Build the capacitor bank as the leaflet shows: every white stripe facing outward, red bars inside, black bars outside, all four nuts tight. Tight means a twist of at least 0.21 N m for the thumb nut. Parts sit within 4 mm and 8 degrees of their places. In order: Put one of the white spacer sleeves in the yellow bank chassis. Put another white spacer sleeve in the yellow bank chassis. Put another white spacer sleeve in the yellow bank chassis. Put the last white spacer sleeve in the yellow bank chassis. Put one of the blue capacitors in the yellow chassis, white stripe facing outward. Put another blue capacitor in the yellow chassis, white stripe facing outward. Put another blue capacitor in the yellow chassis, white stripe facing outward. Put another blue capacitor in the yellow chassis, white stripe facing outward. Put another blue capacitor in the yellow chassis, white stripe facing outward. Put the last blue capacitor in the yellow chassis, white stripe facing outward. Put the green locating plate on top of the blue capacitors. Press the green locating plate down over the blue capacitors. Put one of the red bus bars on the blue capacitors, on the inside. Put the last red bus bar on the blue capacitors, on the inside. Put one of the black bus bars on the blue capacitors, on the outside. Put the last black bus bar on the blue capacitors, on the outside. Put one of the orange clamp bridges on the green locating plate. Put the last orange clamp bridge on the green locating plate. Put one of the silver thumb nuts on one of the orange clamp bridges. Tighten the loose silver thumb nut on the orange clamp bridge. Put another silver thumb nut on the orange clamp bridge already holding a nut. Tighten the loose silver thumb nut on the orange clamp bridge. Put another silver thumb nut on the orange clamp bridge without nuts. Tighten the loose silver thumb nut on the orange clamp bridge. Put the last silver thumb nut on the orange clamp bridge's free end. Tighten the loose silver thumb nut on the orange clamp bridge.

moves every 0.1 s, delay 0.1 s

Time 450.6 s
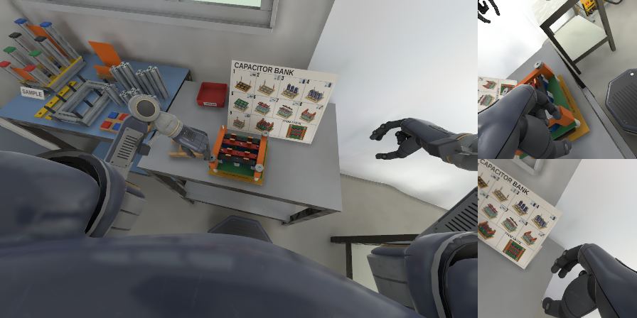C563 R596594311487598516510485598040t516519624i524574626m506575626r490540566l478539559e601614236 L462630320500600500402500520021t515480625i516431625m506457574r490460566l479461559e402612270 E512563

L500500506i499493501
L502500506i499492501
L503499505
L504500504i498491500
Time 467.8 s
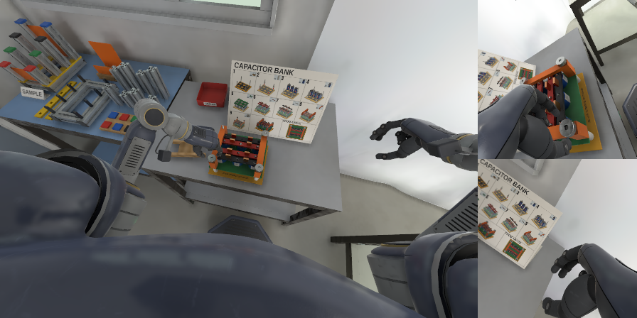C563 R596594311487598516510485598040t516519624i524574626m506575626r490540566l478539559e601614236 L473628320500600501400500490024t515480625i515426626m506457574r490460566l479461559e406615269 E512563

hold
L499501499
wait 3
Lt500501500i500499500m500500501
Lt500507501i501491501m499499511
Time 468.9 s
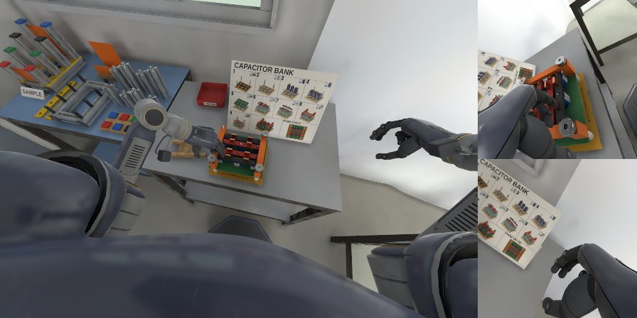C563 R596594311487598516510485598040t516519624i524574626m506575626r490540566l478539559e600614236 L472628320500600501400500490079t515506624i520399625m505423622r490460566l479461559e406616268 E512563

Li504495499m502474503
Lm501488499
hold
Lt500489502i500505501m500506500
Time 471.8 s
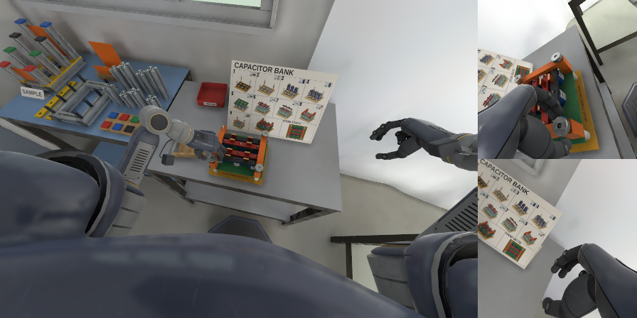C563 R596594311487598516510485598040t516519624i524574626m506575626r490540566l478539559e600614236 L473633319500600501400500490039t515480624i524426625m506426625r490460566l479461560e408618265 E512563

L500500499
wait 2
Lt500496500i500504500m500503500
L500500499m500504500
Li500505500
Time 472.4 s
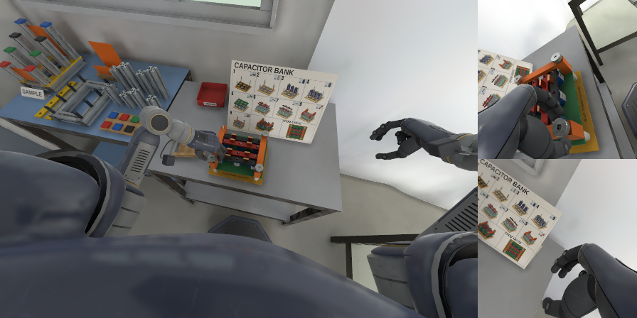C563 R596594311487598516510485598040t516519624i524574626m506575626r490540566l478539559e601614236 L473633320500600501400500490034t515478624i524428625m506428625r490460566l479461560e408618265 E512563

Lt500497500i500504500m500504500
Lt500497500i500504500m500504500
Li500504500m500504500
Lt500502500i500505500m500504500
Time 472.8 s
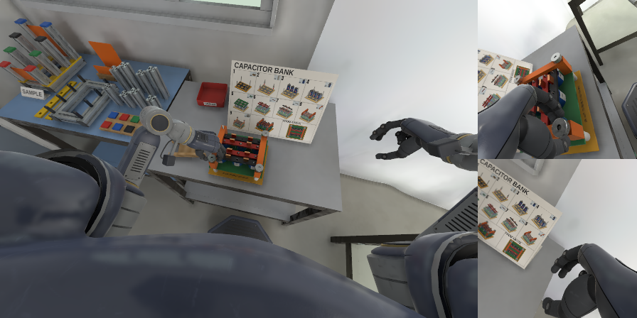C563 R596594311487598516510485598040t516519624i524574626m506575626r490540566l478539559e601614236 L473633320500600501400500490027t515476624i524434625m506434625r490460566l479461560e409618265 E512563

Li500505500m500504500
Li500505500m500504500
Lt501495499i500503499m500501499
Lt502483496i499507497m500506497r500500497l500500498
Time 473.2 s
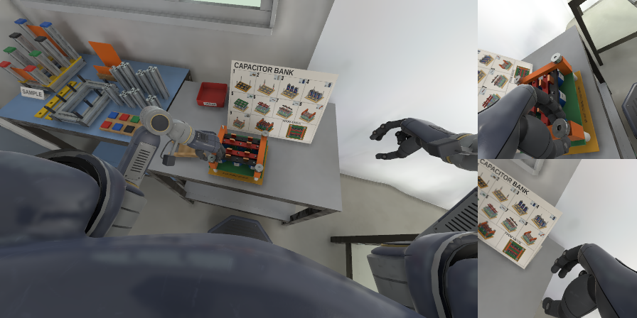C563 R596594311487598516510485598040t516519624i524574626m506575626r490540566l478539559e600614236 L473633320500600501400500490026t515477624i524437626m506436625r490460566l479461560e408618265 E512563

Lt502479495i498508497m500507497l501500497
Lt502478494i498510496m500509496r500500497
Lt502478494i498511496m500510496r500500497l501499497
Lt502477493i498513496m499512496r500500497
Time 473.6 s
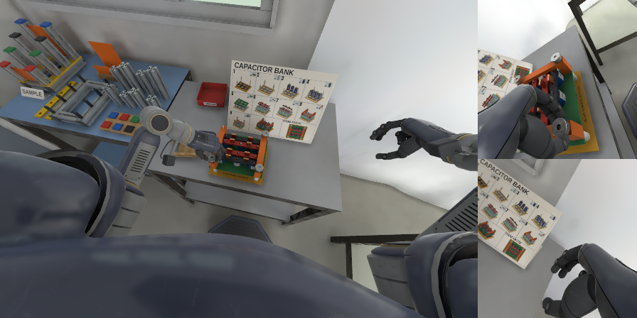C563 R596594311487598516510485598040t516519624i524574626m506575626r490540566l478539559e601614236 L473633320500600501400500490022t514474624i524437625m506436624r490460563l479460557e409618265 E512563

Lr500500497l500500498
Lt503477493r500500497l500500498
Lt504472490i498514495m500513494l500500498
Lt504469488i498516494m500514493r500499497l500499498
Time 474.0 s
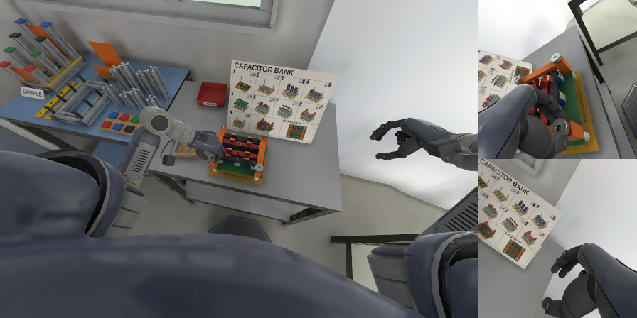C563 R596594311487598516510485598040t516519624i524574626m506575626r490540566l478539559e600614236 L473633320500600501400500490021t514474624i524438625m506437625r490460559l479460553e408618265 E512563

Lt505467487m500515493l500499498
Lt504470489m500514494l500499498
Lt503478493i497511496m500511495r499499498
Ll500499499
L499500499500504500500r499499499
L499500499500509500500t503477493r500498499e492493511
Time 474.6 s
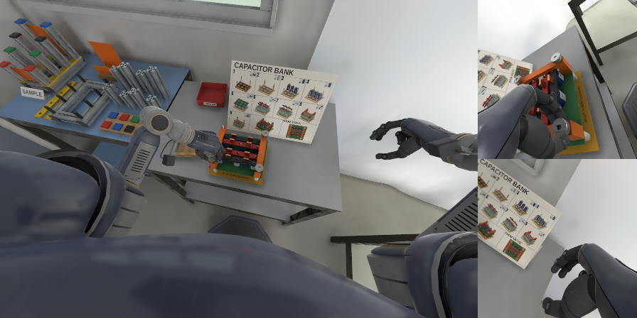C563 R596594311487598516510485598040t516519624i524574626m506575626r490540566l478539559e600614236 L473633320500600501400500493021t515474624i523438625m506437625r490458556l478458551e408617266 E512563

L499500499500512500500
L500500498500512500500
L500500498500512500500
L499500498500512500500t500474491i498514495m499511495
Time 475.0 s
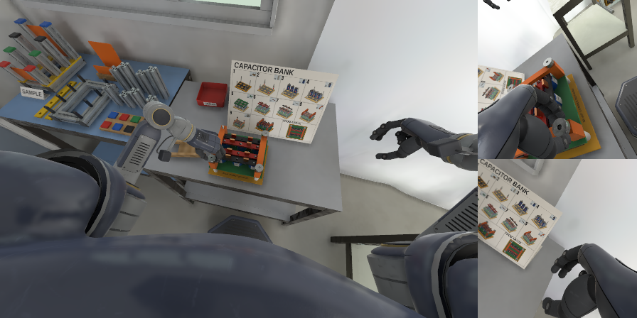C563 R596594311487598516510485598040t516519624i524574626m506575626r490540566l478539559e601614236 L473633320500600501401500512021t518474624i523437625m506438624r490457555l478458551e405614271 E512563

L499500498500512500500t500470489i498516494m499512495
L500500498500512500500t500468488i498518494m500514494
L500500498500512500500t499468487
L500500498500512500500
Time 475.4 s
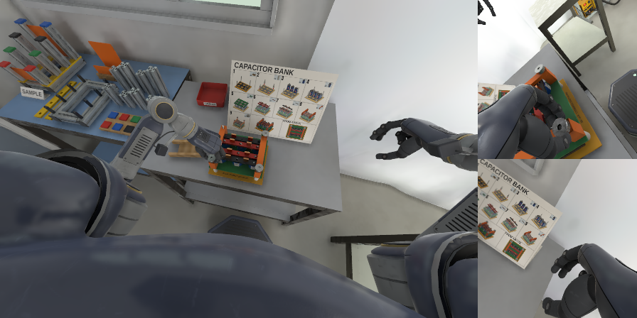C563 R596594311487598516510485598040t516519624i524574626m506575626r490540566l478539559e601614236 L473633320500600501404500528020t518473624i524438625m506438624r490457555l478458551e404612277 E512563

L499500498500508500500
hold
hold
L500500498500506500500
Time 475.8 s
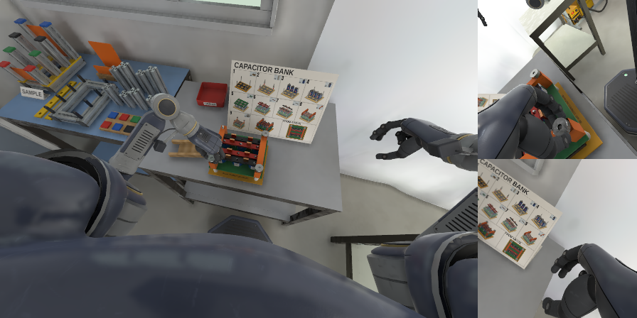C563 R596594310487598516510485598040t516519624i524574626m506575626r490540566l478539559e600614236 L473633319500600501406500534020t518473624i524438625m506438624r490457555l478458551e404611279 E512563

L500499498499511500500
L500499498499512500500t498468487i497517493
L500499498500512500500
L500499498501513500500
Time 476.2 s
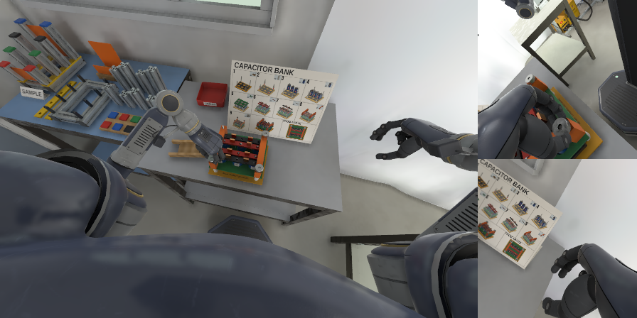C563 R596594310487598516510485598040t516519624i524574626m506575626r490540566l478539559e601614236 L473633319500600500414500551020t518473624i524438625m506438624r490457555l478458551e404608284 E512563

L499499498500512500500
L499499498500507500500t497468487m499513494
L500499498500503500500
hold
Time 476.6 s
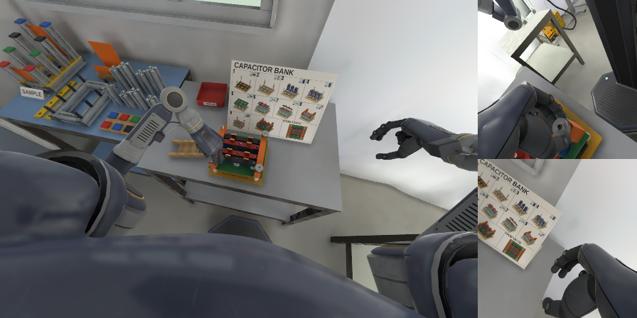C563 R596594310487598516510485598040t516519624i524574626m506575626r490540566l478539559e601614236 L473633319500600500419500559020t517473624i524438625m505438624r490457555l478458551e404607287 E512563

hold
L500499499500506500500t496468487e494488510
L500499499500511500500e491481517
L500499499500513500500
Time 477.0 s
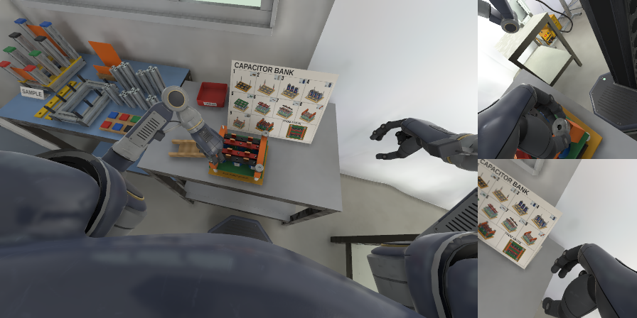C563 R596594311487598516510485598040t516519624i524574626m506575626r490540566l478539559e601614236 L473633319500600500424500565020t517473624i524438625m505438624r490457555l478458551e402603290 E512563

L500499498500513500500e498484517
L500499498500513500500e496480518
L500499499500512500500t494468487i498516494
L500499499500508500500
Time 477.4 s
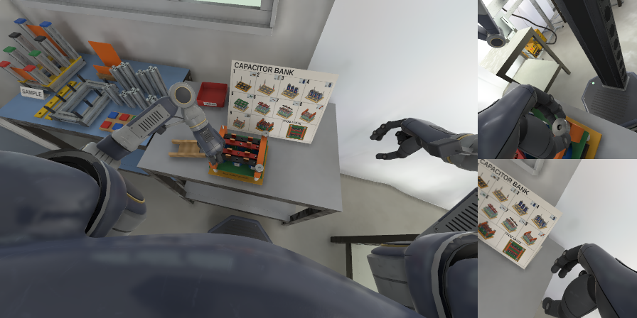C563 R596594310487598516510485598040t516519624i524574626m506575626r490540566l478539559e601614236 L473633319500600500438500578020t517473624i524438625m505438624r490457555l478458551e401597297 E512563

hold
hold
L500499498500502500500
L500499499500504500500
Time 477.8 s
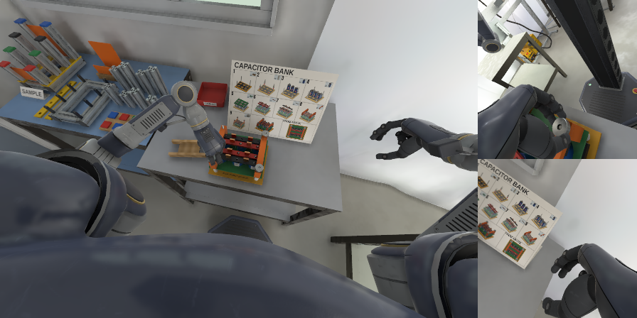C563 R596594310487598516510485598040t516519624i524574626m506575626r490540566l478539559e601614236 L473633319500600500439500579020t516473624i525438625m505438624r490457555l478458551e401596298 E512563

hold
hold
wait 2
Lt493468487
L501498498
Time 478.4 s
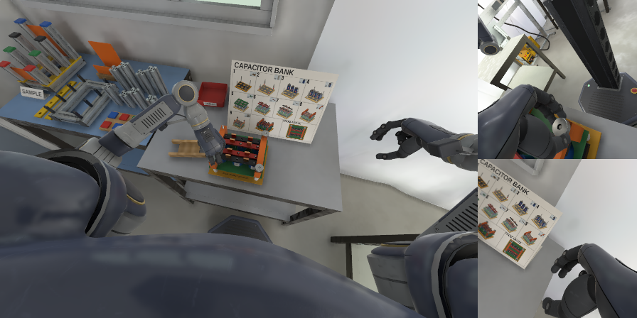C563 R596594310487598516510485598040t516519624i524574626m506575626r490540566l478539559e601614236 L473633319500600500440500580020t516473624i525438625m505438624r490457555l478458551e402596298 E512563

hold
hold
Re503496494
Re510490484
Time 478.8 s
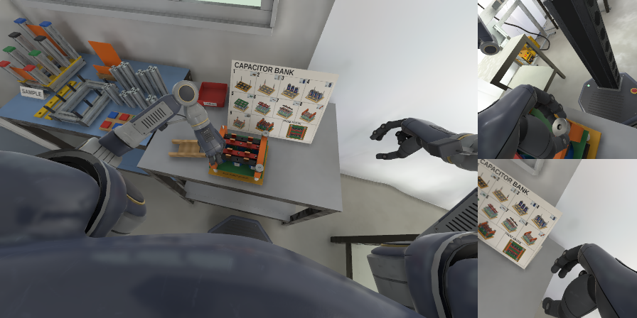C564 R596594310487598516510485598040t516519624i524574626m506575626r490540566l478539559e601613235 L473633319500600500440500580020t515473624i525438625m505438624r490457555l478458551e402596298 E512563

Re515484476
Re517480473
Re516477473
Re515475474
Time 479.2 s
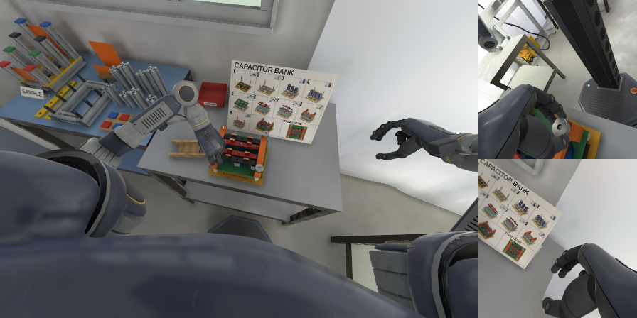C563 R596594310487598516510485598040t516519624i524574626m506575626r490540566l478539559e608605224 L473633319500600500440500580020t514473624i525438625m505438624r490457555l478458551e402596298 E512563

Re515472474
Re513471476
Re508481485
hold
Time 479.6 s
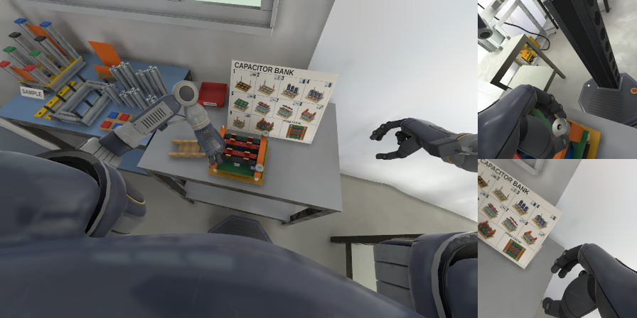C563 R596594311487598516510485598040t516519624i524574626m506575626r490540566l478539559e614594214 L473633319500600500440500580020t514473624i525438625m505438624r490457555l478458551e402596298 E512563

hold
Lt498470489i496516494m501512495
Lt497485496i498508498m501506498
Lt499500500i501500500m499500500
Lt500501500i501499500m499499500
L500499499t499502500i500497500m499497500
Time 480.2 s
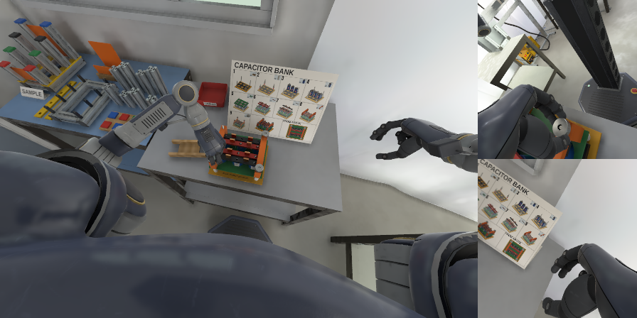C563 R596594311487598516510485598040t516519624i524574626m506575626r490540566l478539559e614594214 L473632319500600500441500580023t515476624i525437626m505438625r490457555l478458551e402596298 E512563

Lt499502499i500496500m500496500
Lt499506499i500490500m500491500r500502502l500501502
Lt500507500i499491500m501491501r500501504
Lt500503500r500502507l501502506
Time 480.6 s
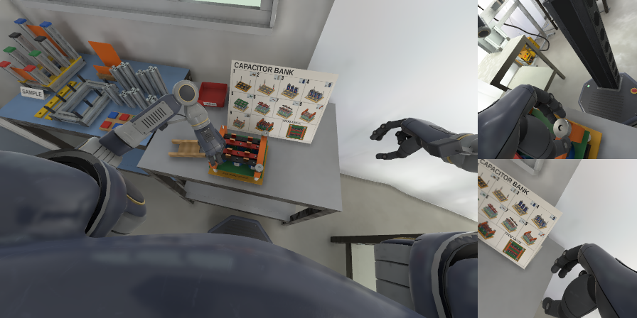C563 R596594311487598516510485598040t516519624i524574626m506575626r490540566l478539559e613594215 L473632319500600500441500581034t514480624i525430625m504431625r490458557l478458552e402596299 E512563

Lm502497500l500501503
Lt500498500r500501503l501502504
Lm501499500r500500502l501501503
Lr500500502l501501503
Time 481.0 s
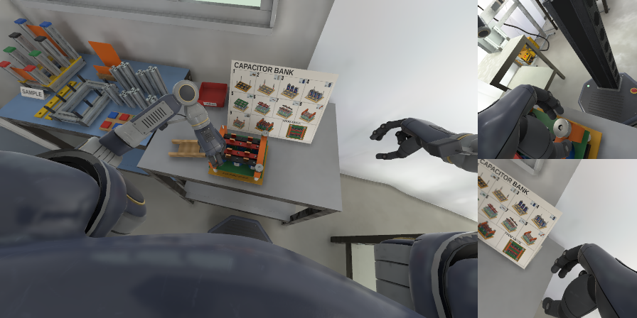C563 R596594311487598516510485598040t516519624i524574626m506575626r490540566l478539559e613594215 L473632319500600500441500581040t515481624i524426625m506426625r490459563l479461557e402596299 E512563

L500493499r500500502e497491504
L500483498r500500502l500500501e493481508
L499474498l500500501e493478510
L499468498r500501501e495481510
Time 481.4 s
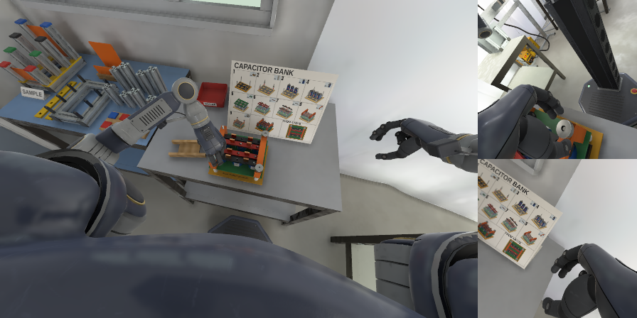C563 R596595311487598516510485598040t516519624i524574626m506575626r490540566l478539559e613594214 L473626319500600500441500581040t515481624i524426625m506426626r490459565l479461559e400590301 E512563

L499469499e496480510
L499475499e495476510
L500484500e496481507
Le499491504
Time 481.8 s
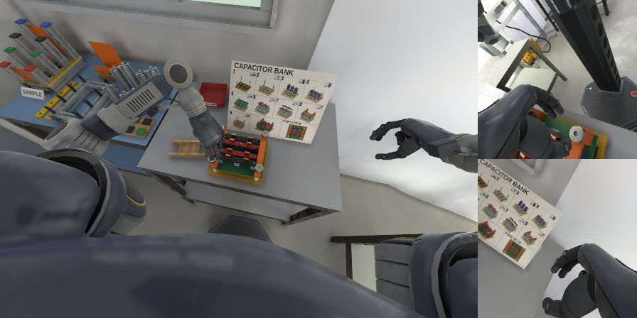C563 R596594311487598516510485598040t516519624i524574626m506575626r490540566l478539559e613594214 L473616319500600500441500581040t515481624i524426625m506426626r490460566l479461560e398581305 E512563

hold
L499500499
hold
hold
hold
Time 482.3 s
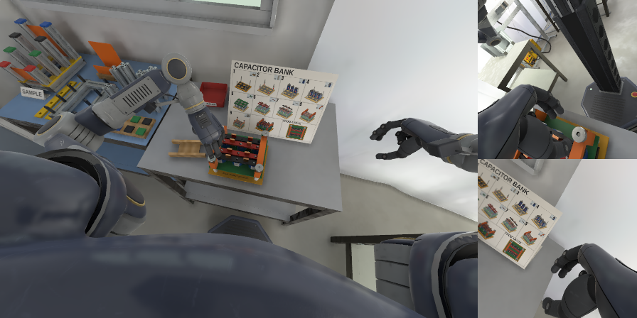C563 R596594311487598516510485598040t516519624i524574626m506575626r490540566l478539559e613594214 L473615319500600500441500581040t515481624i524426625m506426626r490460566l479461560e397580305 E512563

L499500499
hold
L499500499
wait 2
B500501501
B499509509
B496522524
B493535539
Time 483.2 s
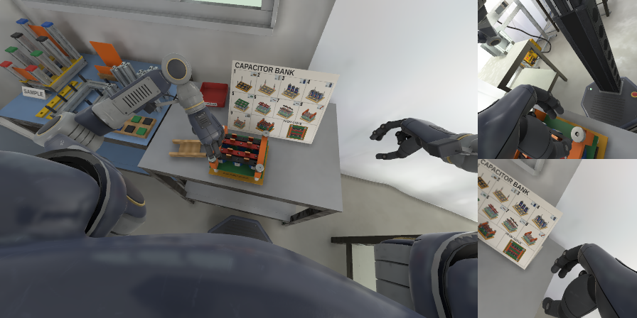C563 R595595311486598516510485598040t516519624i524574626m506575626r490540566l478539559e609594216 L472615319499600500441499581040t515481624i524426625m506426626r490460566l479461560e392580304 E512563

B491546552
B489554560
B487558565
B487558565
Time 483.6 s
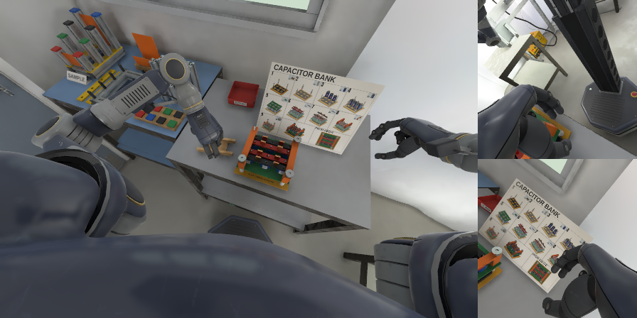C564 R595594310487598516510485598040t516519624i524574626m506575626r490540566l478539559e614594214 L473615319500600500441500581040t515481624i524426625m506426626r490460566l479461560e397580304 E512563

L503499497501500500500 B489554561
B491547552
B493536541
L503499499 B495523527
